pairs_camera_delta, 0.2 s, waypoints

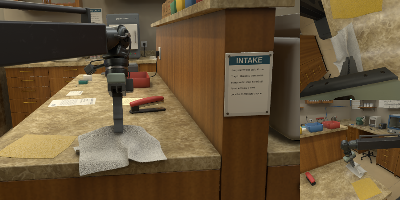R -86 78 834, 4 99 -12, -6 12 99, 2. Camera 1207, -3 -98 -21

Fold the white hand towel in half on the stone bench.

position x=+1 y=+20 z=+4 grip=-2
